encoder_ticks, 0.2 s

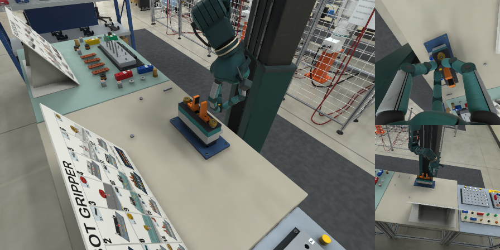R joints -69 -19 133 40 -105 107, 85 197 186, 3 2 -100, 91 -42 2, 16, tips 0 -10 149, 17 10 153, -17 10 153. Torso joints 844. Base. Camera 267 658 551, -13 -72 -68, -99 15 4
1258,1830,3562,2503,857,3267,16,0,-10,149,17,10,153,-17,10,153,844,0,0,2048

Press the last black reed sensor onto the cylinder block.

1171,1776,3580,2471,833,3119,1,0,-10,149,4,2,146,-3,2,147,844,0,0,2048
